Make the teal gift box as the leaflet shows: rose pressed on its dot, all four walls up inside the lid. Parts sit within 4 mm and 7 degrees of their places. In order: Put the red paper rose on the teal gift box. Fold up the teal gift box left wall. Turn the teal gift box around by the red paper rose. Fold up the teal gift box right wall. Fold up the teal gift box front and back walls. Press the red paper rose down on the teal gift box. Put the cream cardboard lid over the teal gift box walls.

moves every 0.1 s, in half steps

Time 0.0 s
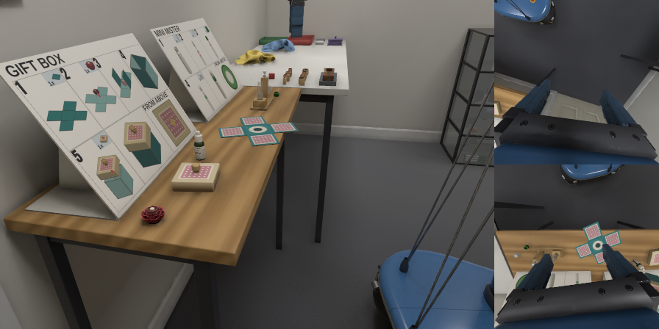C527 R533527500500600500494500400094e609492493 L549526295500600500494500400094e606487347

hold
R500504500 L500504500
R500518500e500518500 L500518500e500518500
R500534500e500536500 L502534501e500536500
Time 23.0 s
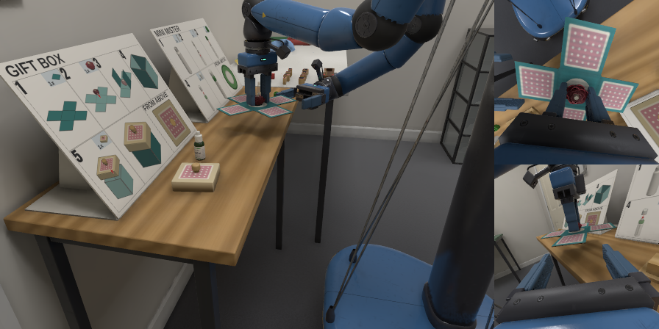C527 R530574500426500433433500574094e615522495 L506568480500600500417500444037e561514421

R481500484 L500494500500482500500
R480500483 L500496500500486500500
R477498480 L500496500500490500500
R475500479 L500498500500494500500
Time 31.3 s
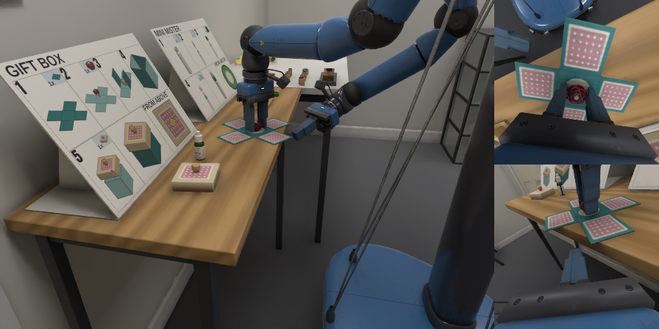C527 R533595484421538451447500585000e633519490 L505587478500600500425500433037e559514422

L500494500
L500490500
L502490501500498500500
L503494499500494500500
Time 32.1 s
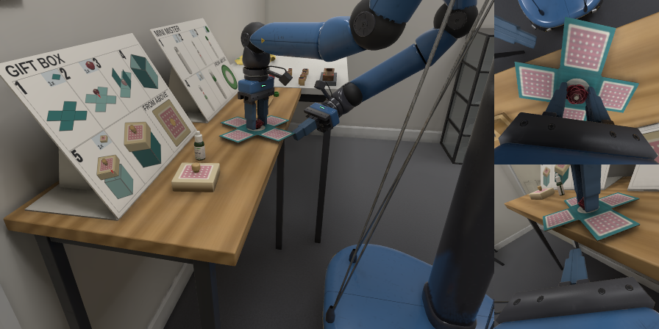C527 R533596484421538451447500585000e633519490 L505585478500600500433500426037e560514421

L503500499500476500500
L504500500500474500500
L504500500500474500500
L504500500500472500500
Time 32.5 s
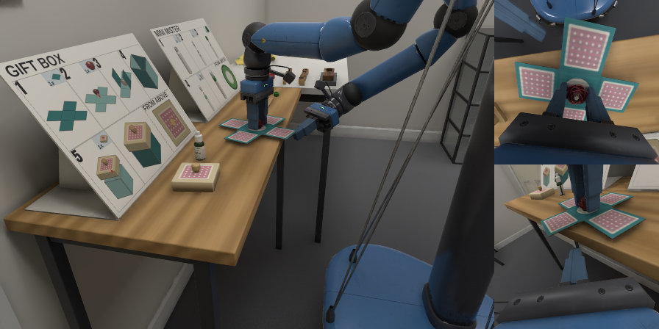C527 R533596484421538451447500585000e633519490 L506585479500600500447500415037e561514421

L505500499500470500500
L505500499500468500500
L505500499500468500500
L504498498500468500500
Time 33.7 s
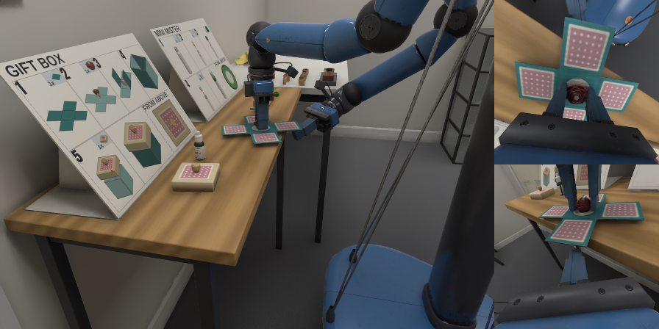C527 R533596484421538451447500585000e633519490 L509585478500600500513500401037e562515420

L504504500500480500500
L503504499500484500500
L503504499500488500500
hold
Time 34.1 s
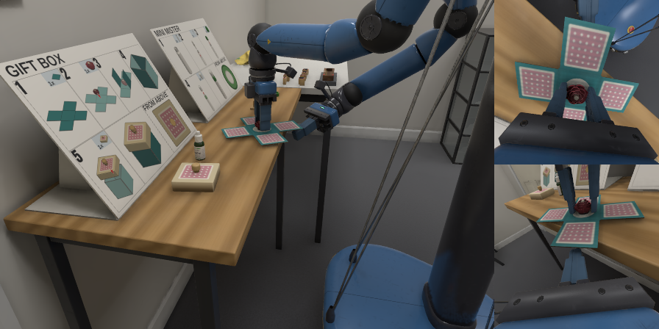C527 R533596484421538451447500585000e633519490 L509586478500600500527500404037e563515420

L500500500500498500500
hold
hold
hold
L500502500
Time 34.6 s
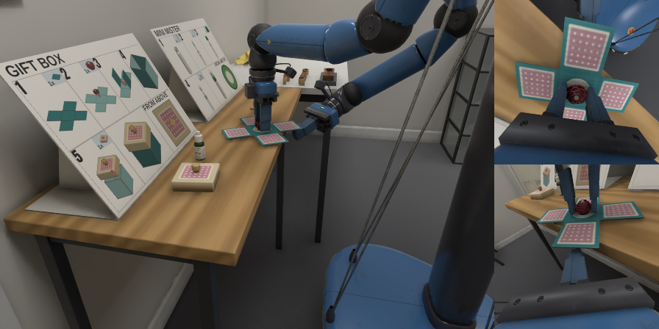C527 R533596484421538451447500585000e633519490 L509586478500600500528500404037e563515420

L500506500
R500498500 L500508500
R502496501 L500506500
R502492501
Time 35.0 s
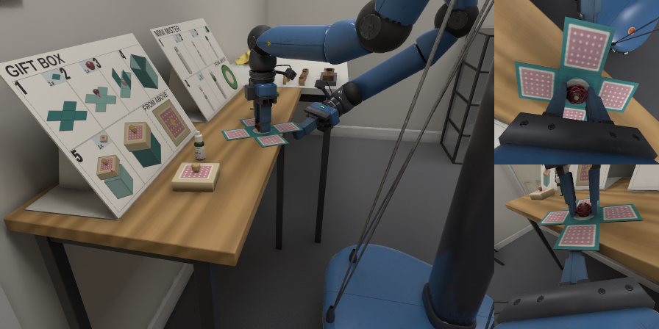C527 R533595484421538451447500585000e633519489 L509587478500600500528500404037e562515420

R502490501
R502486501
R502484501 L501504498
R502484501
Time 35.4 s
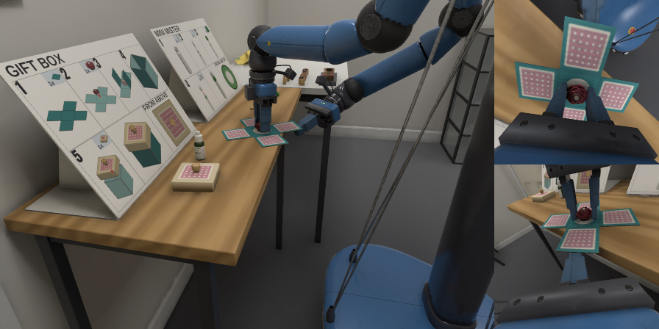C527 R533592484421538451447500585000e635518488 L509587478500600500528500404037e563515420

R500482500
R498480499
R498480499
R496478500
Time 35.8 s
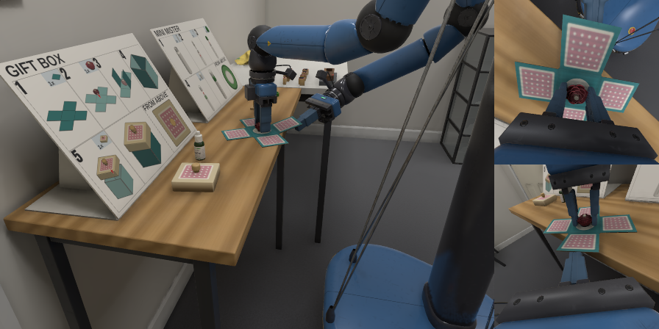C527 R533588484421538451447500585000e638518487 L509587478500600500528500404037e563515420

R492478498
R491478499
R489478498
R486478496
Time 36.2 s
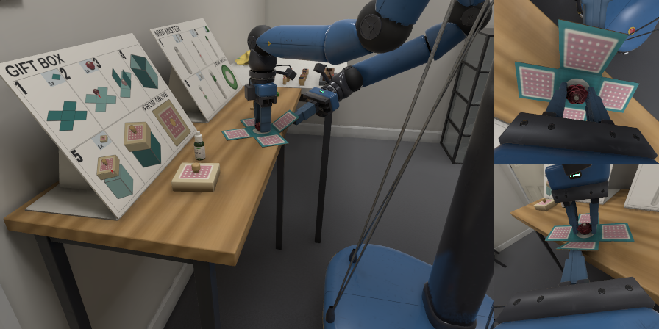C527 R531583483421538451447500585000e639517487 L509587478500600500528500404037e563515420

R484480495
R482482494
R482484494
R482486494
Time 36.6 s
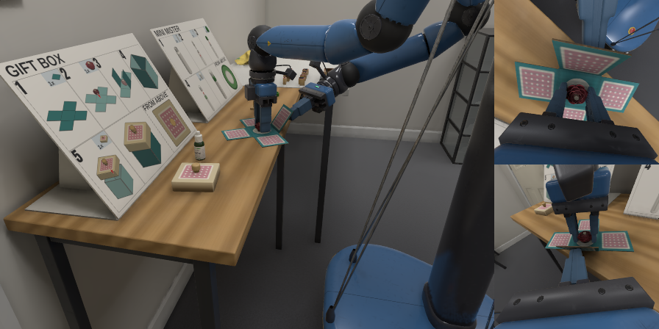C527 R528579482421538451447500585000e640517489 L509587478500600500528500404037e563515420

R481488493
R481490493
R482492494
R481492496
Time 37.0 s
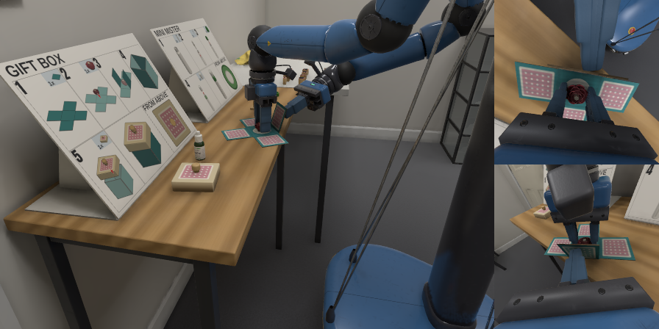C527 R524577481421538451447500585000e638518492 L509587478500600500528500404037e563515420

R481494496
R484496495
R486498496
R488498497
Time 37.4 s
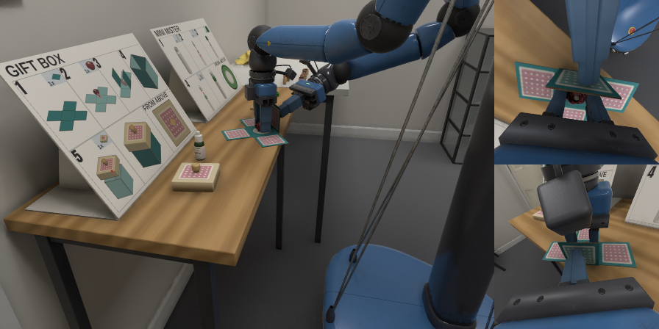C527 R520576480421538451447500585000e636519493 L509587478500600500528500404037e563515420

R491498499
R496500500
hold
hold
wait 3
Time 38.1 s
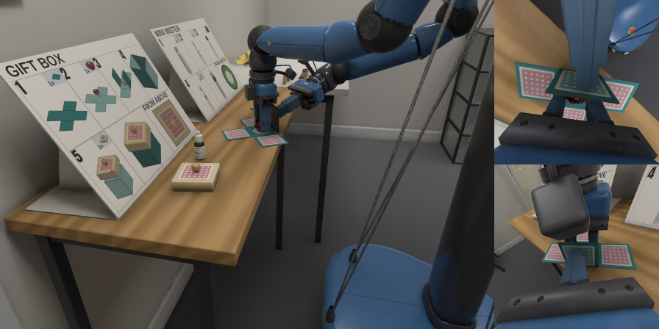C527 R519576480421537451447500585000e636519494 L509587478500600500528500404037e563515420

R501500498
hold
hold
hold
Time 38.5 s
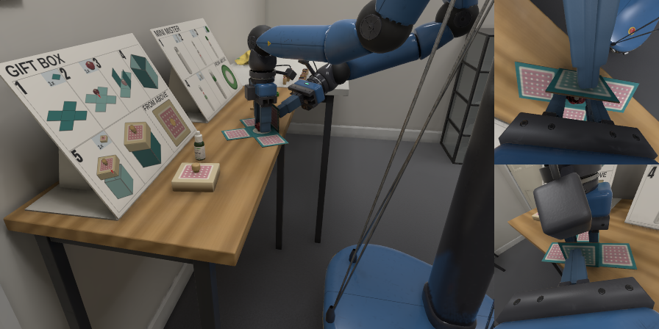C527 R520576480421538451447500585000e636519494 L509587478500600500528500404037e563515420

R503500499
R508500502
R511500504
R511502504
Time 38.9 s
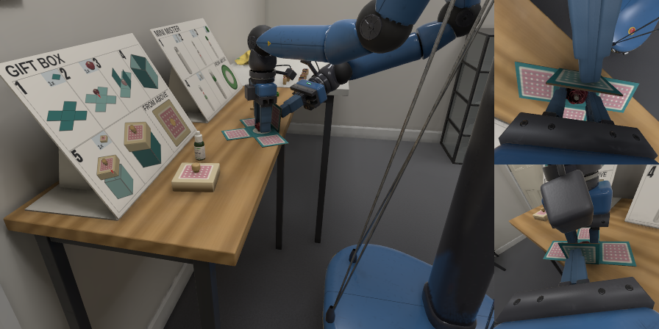C527 R522576480421538451447500585000e637518493 L509587478500600500528500404037e563515420

R512504503
R512504503
R512504503
R510502503
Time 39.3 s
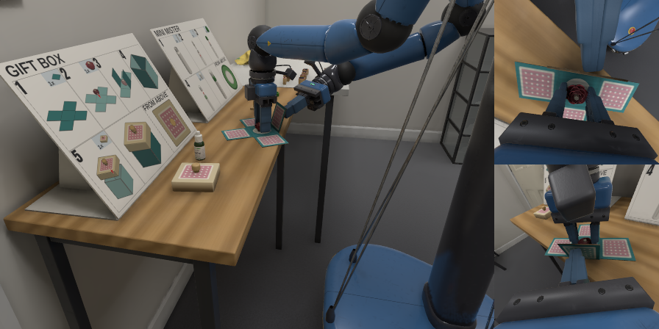C527 R524577481421537451447500585000e638518492 L509587478500600500528500404037e563515420

hold
hold
hold
R503504502
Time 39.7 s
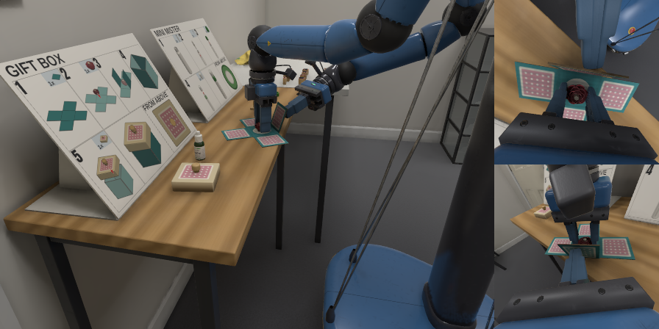C527 R525577481421537451447500585000e639518491 L509587478500600500528500404037e563515420

R510506503
R514508504
R514508504
R516510505
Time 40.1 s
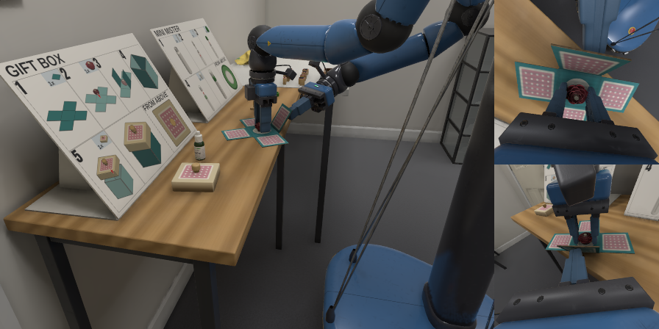C527 R528579482421537451447500585000e640517490 L509587478500600500528500404037e563515420

R514512504
R512512503
R511510502
R506508501
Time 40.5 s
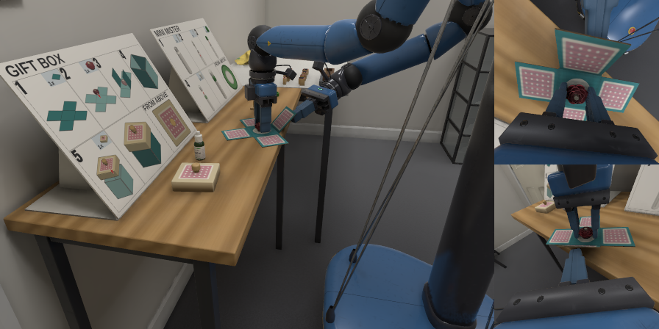C527 R530581483421537451447500585000e640517488 L509587478500600500528500404037e563515420

hold
R499502502
hold
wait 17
R498496499499500502500
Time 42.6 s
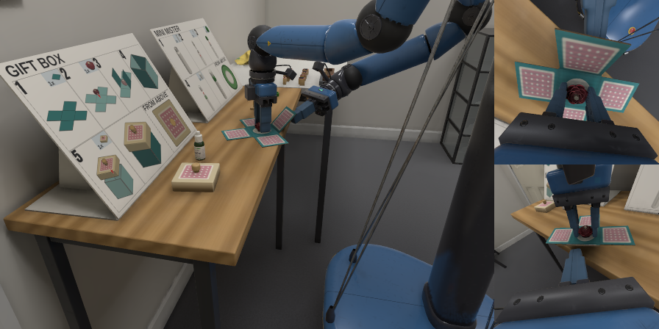C527 R530582483421538451447500585000e640517488 L509587478500600500528500404037e563515420

R496494500498500503500
R492492498498500503500
R489490498497500505500
R488488497496500507500
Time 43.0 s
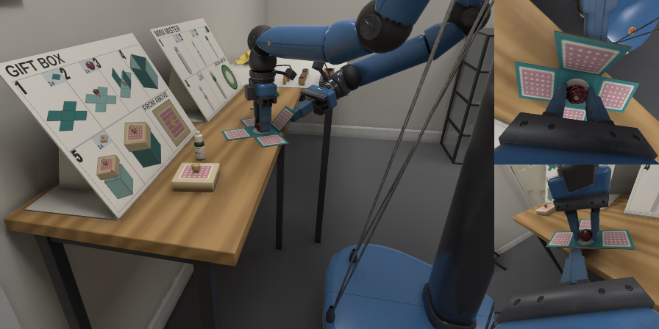C527 R529580482420534450447500585000e639517489 L509587478500600500528500404037e563515420

R486490496496500507500
R484490495495500509500
R481488496495500509500
R480490495495500509500
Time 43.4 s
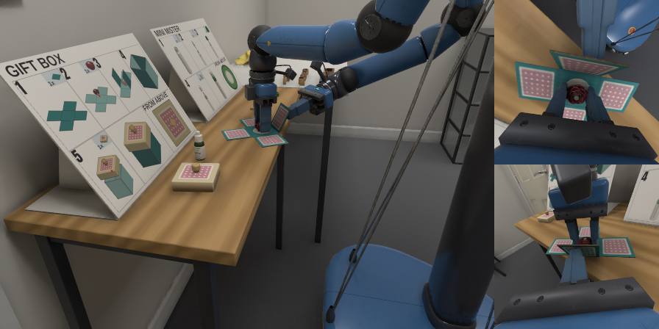C527 R526578482418528449447500585000e637518490 L509587478500600500528500404037e563515420

R478492494495500509500
R478494494495500509500
R476496493495500509500
R478498494493500508500
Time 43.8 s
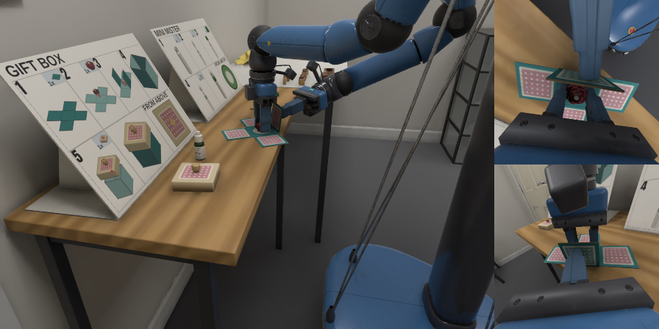C527 R521577480417520448447500585000e633519493 L509587478500600500528500404037e563515420

R478498494494500506500
R482498494498500503500
R487500495
R493502496
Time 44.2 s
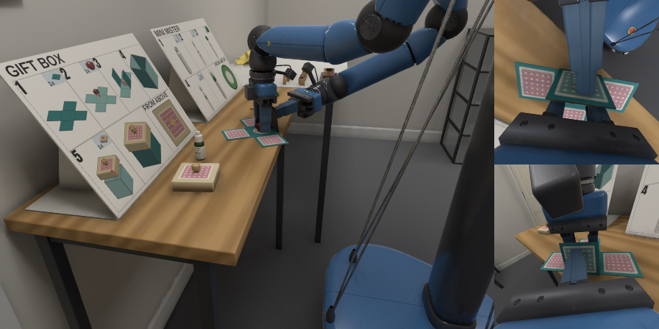C527 R517576479416516448447500585000e629520495 L509587478500600500528500404037e563515420

R496502500
hold
hold
hold
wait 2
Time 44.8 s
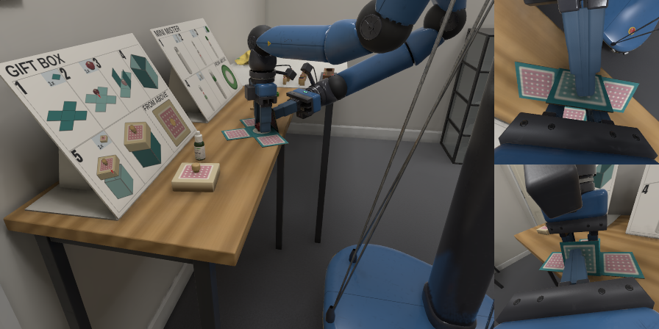C527 R517577479416516448447500585000e629520495 L509587478500600500528500404037e563515420

R498500499
hold
hold
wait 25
R502500501
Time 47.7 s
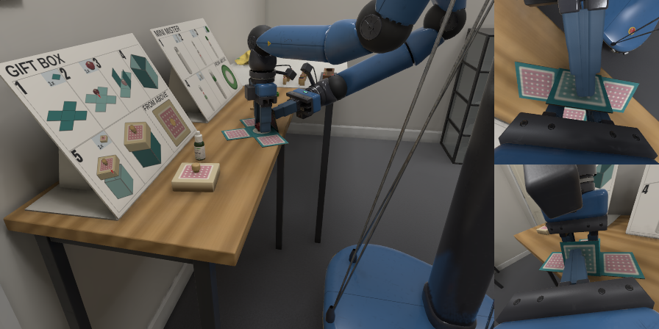C527 R516577479416516448447500585000e629520495 L509587478500600500528500404037e563515420

R506498501
R510500503
R511500504
R516500505502500497500
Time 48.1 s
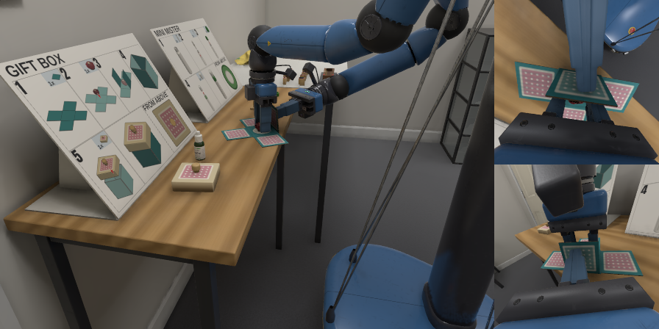C527 R518576479416516448447500585000e630520494 L509587478499600500528500404037e563515420

R519502504504500493500
R520502505505500491500
R522502506505500491500
R522506506505500491500
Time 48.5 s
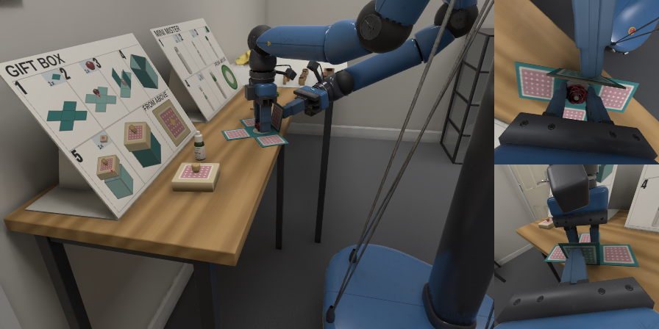C527 R522577480417522448447500585000e635519492 L509587478499600500528500404037e563515420

R519508507505500491500
R519510507506500490500
R518512506506500490500
R518514506505500491500
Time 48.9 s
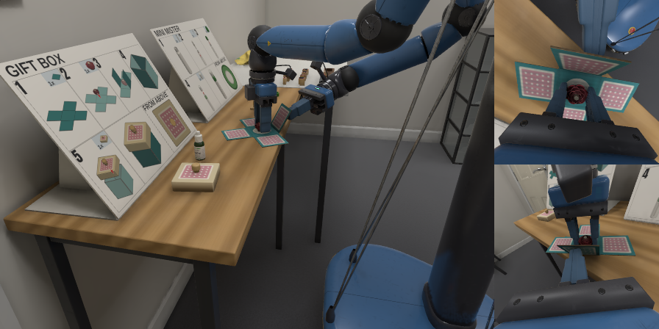C527 R527579482419531450447500585000e638518489 L509587478500600500528500404037e563515420

R516514505504500493500
R511512504504500493500
R509510505504500493500
R507508504
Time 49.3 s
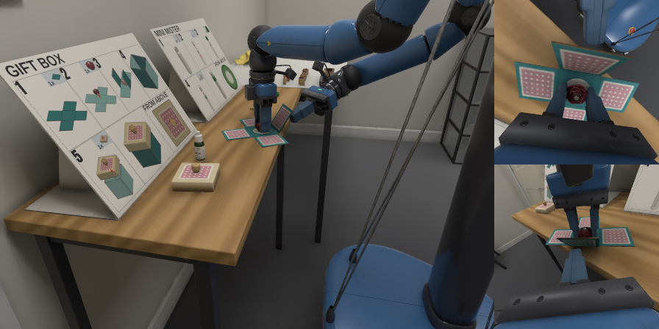C527 R530582483421537451447500585000e640517488 L509587478500600500528500404037e563515420

R506508501
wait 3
L500502500500500500540
L500502500500500500540
L500502500500500500540
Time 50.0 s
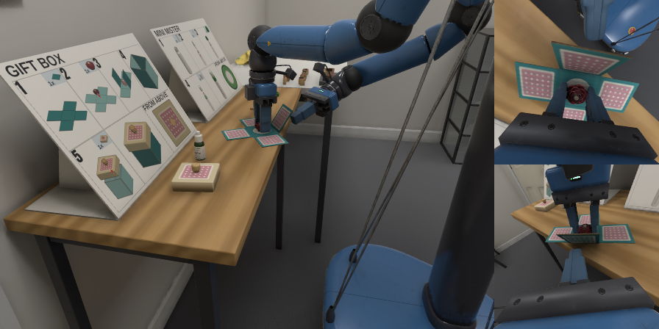C527 R531583483421537451447500585000e640517488 L509587478499600500528500404037e563515420

L500500500500500500540
R498498499 L500500500500500500540
R498496499 L500500500500500500537
R497496498
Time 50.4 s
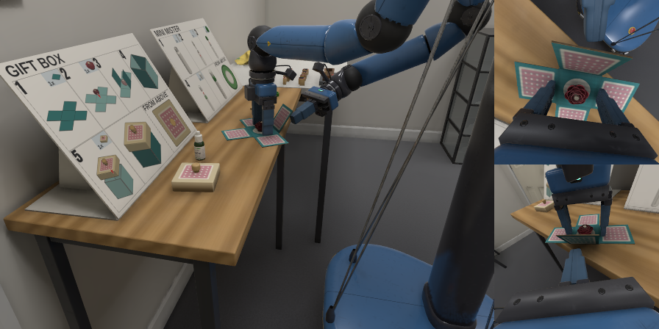C527 R531582483421537451447501585000e640517488 L509587478500600500528500404085e563515420

R497494498499500502500
R494492499498500503500 L500500500
R496494500498500503500 L502502501
R494494499498500503500 L500504500
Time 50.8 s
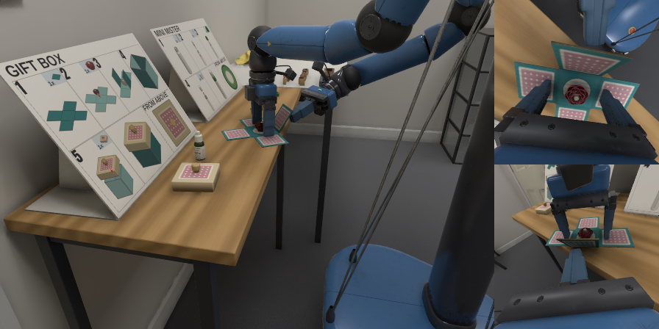C527 R530581483421536451447500585000e639517488 L509587478500600500528500404094e563515420

R492492498497500505500 L501504498
R490492497497500505500 L500504500
R489492496497500505500 L500504500
R487490495496498507500
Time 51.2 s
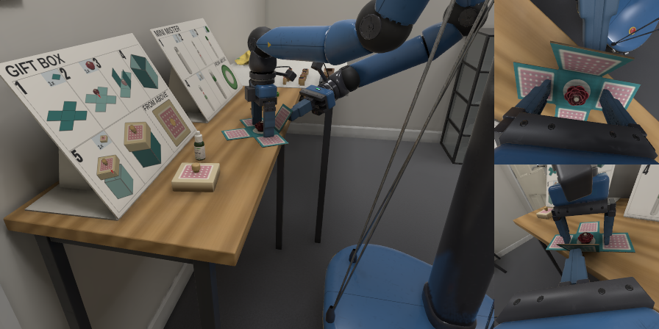C527 R528580482419532450447500585000e638518489 L509588478499600500528500404093e562515420

R486490496496496507500
R483492497496492507500
R480492495495492509500
R478494494495492509500
